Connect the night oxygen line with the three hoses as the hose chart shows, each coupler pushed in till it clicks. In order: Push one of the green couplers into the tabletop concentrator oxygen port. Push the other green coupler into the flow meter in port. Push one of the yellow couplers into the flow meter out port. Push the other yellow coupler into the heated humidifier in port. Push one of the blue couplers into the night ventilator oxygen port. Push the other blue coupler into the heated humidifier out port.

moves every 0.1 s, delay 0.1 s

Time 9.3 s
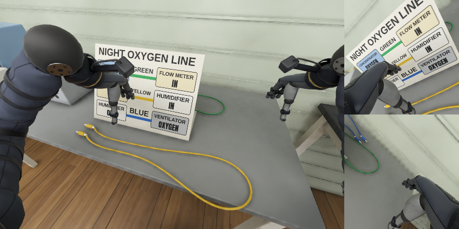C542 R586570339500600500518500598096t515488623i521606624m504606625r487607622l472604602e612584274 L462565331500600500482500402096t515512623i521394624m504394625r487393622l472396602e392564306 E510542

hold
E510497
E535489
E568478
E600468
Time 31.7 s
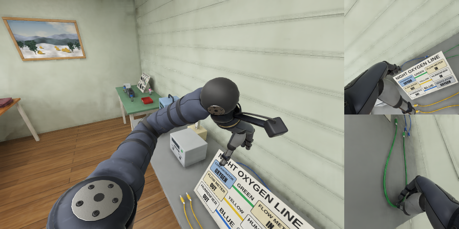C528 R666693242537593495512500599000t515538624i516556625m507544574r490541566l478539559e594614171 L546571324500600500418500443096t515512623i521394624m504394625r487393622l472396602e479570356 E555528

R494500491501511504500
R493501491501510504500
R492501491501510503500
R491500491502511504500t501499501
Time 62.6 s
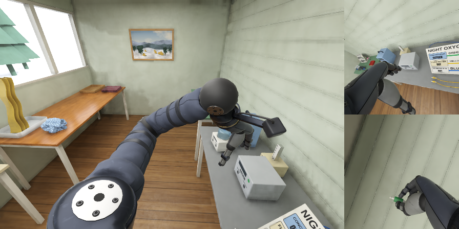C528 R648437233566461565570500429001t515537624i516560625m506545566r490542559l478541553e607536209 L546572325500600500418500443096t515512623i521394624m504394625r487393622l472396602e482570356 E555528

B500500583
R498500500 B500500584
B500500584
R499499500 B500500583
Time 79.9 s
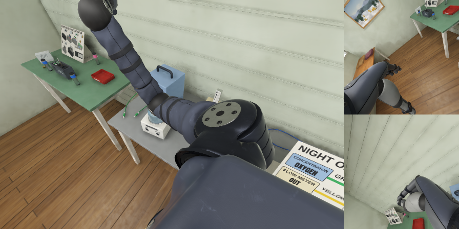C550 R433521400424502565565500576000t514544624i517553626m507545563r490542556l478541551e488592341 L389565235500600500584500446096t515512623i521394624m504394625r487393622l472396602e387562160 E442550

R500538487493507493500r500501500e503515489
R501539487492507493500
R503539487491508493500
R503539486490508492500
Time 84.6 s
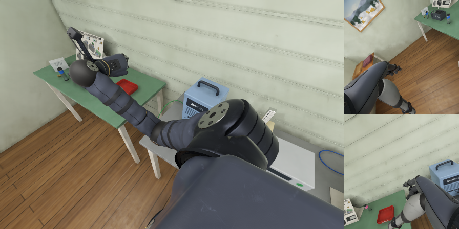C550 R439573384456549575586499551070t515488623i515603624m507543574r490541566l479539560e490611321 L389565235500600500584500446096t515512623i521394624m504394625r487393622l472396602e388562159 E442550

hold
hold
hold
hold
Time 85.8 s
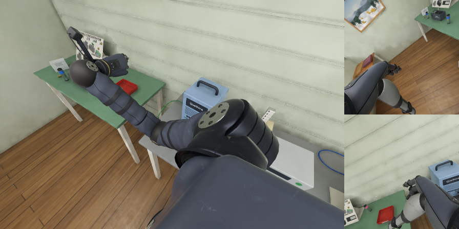C550 R439573385456548575586500551070t515488623i515603624m507543574r490541566l479539560e489611321 L389565235500600500584500446096t515512623i521394624m504394625r487393622l472396602e387562159 E442550

hold
hold
hold
hold
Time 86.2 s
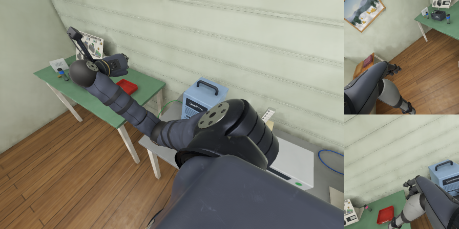C550 R439573385456548575586500551070t515488623i515603624m507543574r490541566l479539560e489611321 L389565235500600500584500446096t515512623i521394624m504394625r487393622l472396602e387562160 E442550

hold
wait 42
R501501500t500502501i500499500
R504506500499496499500t500501501i500501500
R507512500499492497500t500503501i501500500
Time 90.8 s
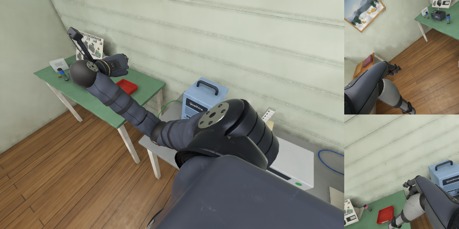C550 R439573385455549575586500552068t515489623i515601625m507543574r490541566l479539560e489612321 L389565235500600500584500446096t515512623i521394624m504394625r487393622l472396602e387562160 E442550

R511519499499488495500i500502500
R513524498498485494500t500503501i499500500e528521485
R514526498497484494500t500507502i499496501m500500499r500500499l500500499
R514526497497484494500t500503500i500497500m499500500r500499500l500501500
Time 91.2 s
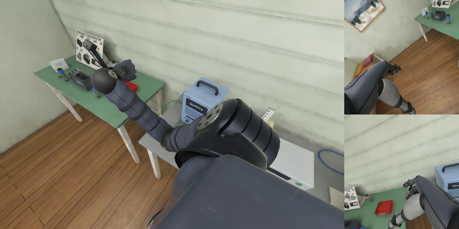C550 R443583383445554564574495567065t515492624i515601625m507543574r490541566l479539560e499618318 L389565235500600500584500446096t515512623i521394624m504394625r487393622l472396602e387562159 E442550

R513526498498483494500t500503501i500495501
R512526499498483494500t500499499i500500499m500500501r500500501
R512525499498484494500t500501500i500498500
R512525499497484494500t500507501i500493501m500500498r500501498l500500498
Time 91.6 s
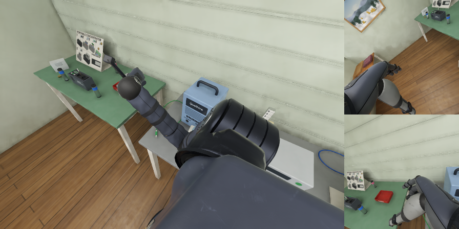C550 R448593382438561549557492582059t515496625i515597626m506543574r490540566l479540560e516624315 L389565235500600500584500446096t515512623i521394624m504394625r487393622l472396602e387562160 E442550

R511525499497484493500t500501500i501500500m500501500r500500499l500499500
R511525499498484493500t500503500i500497500m500500499l500500499e541497502
R511524499498484494500t500498499i500501499m500500501r500500501l500500501
R511524499497483494500t500501499i500498499
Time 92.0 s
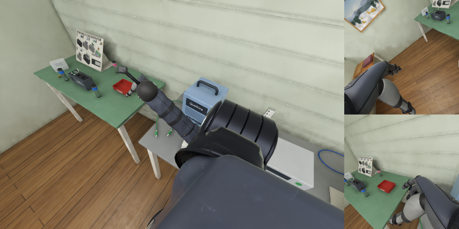C550 R453606381434570528531491595054t515499625i515593626m506544573r490540565l479539559e533624314 L389565235500600500584500446096t515512623i521394624m504394625r487393622l472396602e387562160 E442550

R510523499497483494500t500502499
R509523500498484494500t500503500i500497499
R508523499498484494500t500504499i500498500
R507523498497484494500t500505501i500493500m500500499r500500499l500500499
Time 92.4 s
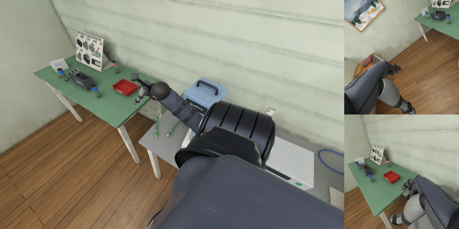C550 R457616380436577509506493600051t515501624i515590625m506543574r490540566l479539560e548621315 L389565235500600500584500446096t515512623i521394624m504394625r487393622l472396602e387562160 E442550

R507523498497484494500t500501500i500498497m500500501r500499500l500499500
R507523499498483494500t500503496i500497494m500500501r500500501e524481513
R507523499498483494500t500504497i500501500m500500501r500500501
R507523498499484494500t500507499i500496501m500500498r500501498l500501499
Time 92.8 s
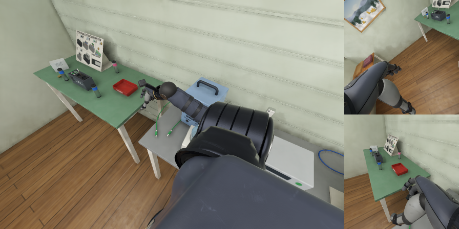C550 R461627378444582491480497598043t515506623i515586621m506543575r490540566l478539560e559614319 L389565235500600500584500446096t515512623i521394624m504394625r487393622l472396602e387562160 E442550

R506522497501484495500t500501497i500498495m500500499r500500499l500501500
R506522497503483497500t500501493i500498492
R506521497503483498500i500500492m500500501r500500501
R506521497503483498500t500503492i500498493r500500501
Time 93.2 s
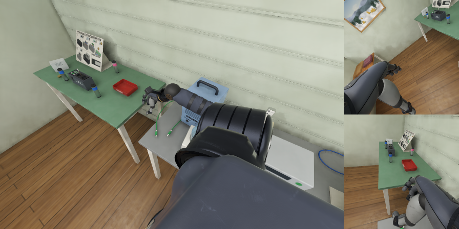C550 R464637377453586479456497590038t515510617i515583616m506543574r490540565l478539560e566606323 L389565235500600500584500446096t515512623i521394624m504394625r487393622l472396602e387562160 E442550

R506521497504483497500t500503497i500499500
R506521497504483497500t500505499i500495499m500500498r500500499l501500499
R505520497504483497500t500503496i500498497m501500500r500499500l501500500
R504520497504483497500t500502499i500497498m500500499r500500499l500500499
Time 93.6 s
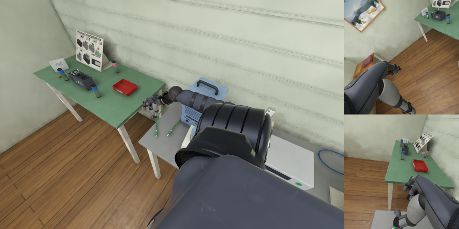C550 R467646375463589473434495575032t515514613i515579613m506543573r490540566l479539559e569599328 L389565235500600500584500446096t515512623i521394624m504394625r487393622l472396602e387562160 E442550

R504520498504483498500t500499497i500500496m500500501r500500501l500499500
R505519498503483498500t500499501i500501500
R505519498503483497500t500503500i500497499m500500499r500500499l500500499
R504520497504483497500t501503496i501496498m500500501r500501500l500500501
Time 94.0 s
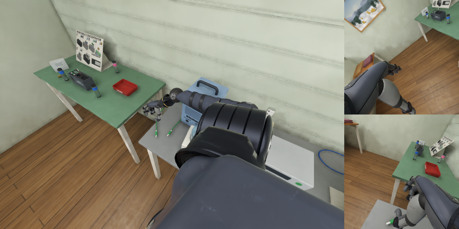C550 R469654374473591470419495558032t515514610i516578609m506543574r490540566l479539559e568597332 L389565235500600500584500446096t515512623i521394624m504394625r487393622l472396602e387562160 E442550

R503520497504482498500i501497498m500500501r500500501l500500501
R502520497504482497500i500498499m500500501r500500501
R502520497504483497500t500504499i500496500
R503519497504483498500t500505500i500495500
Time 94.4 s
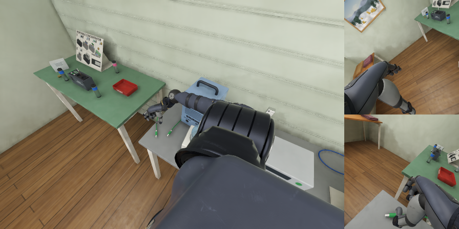C550 R471663373485594470406496534027t516517607i516575608m506543575r490540566l479539560e562600334 L389565235500600500584500446096t515512623i521394624m504394625r487393622l472396602e387562160 E442550

R503518496504483498500
R503517496504483497500i501496500
R502514496503486497500t500502500
R501510497502490498500i500498500
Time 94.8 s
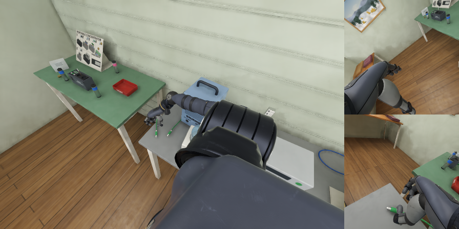C550 R472672371497596473400499506018t516523607i517569608m506543575r490540566l479539560e555603335 L389565235500600500584500446096t515512623i521394624m504394625r487393622l472396602e387562160 E442550

R501505499501495499500
Rt500502499i500497499m500500499r500500499l500500499
Rt501502500i500499500m500500499
R500500499500500500500t501503499i501497499
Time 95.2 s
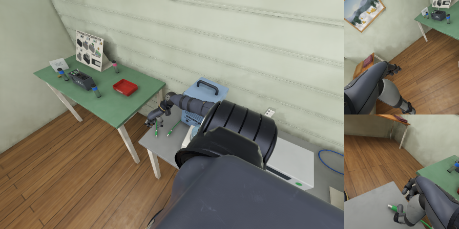C550 R473674371500597474400500500015t516525606i517566607m506543574r490540566l478539559e552604336 L389565235500600500584500446096t515512623i521394624m504394625r487393622l472396602e387562160 E442550

Rt501501500i500501500m500500501
R500500500r500500501l501500501
R501503501
R501508502
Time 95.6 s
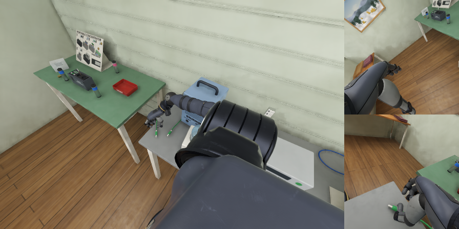C550 R473674371500597474400500499014t517526606i518567607m506543574r490540566l479539560e552604336 L389565235500600500584500446096t515512623i521394624m504394625r487393622l472396602e387562160 E442550

R502513502
R503518503
R502521504
R501522503
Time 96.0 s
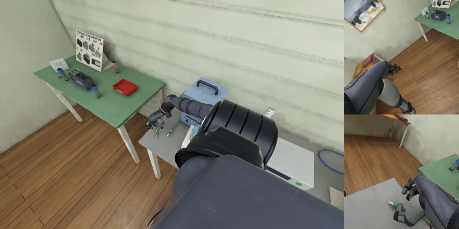C550 R474679372500597474400500499014t518526606i517567607m506543575r490540566l479539560e549606335 L389565235500600500584500446096t515512623i521394624m504394625r487393622l472396602e387562160 E442550

R500522502
R500522501
R500520501
R500516500
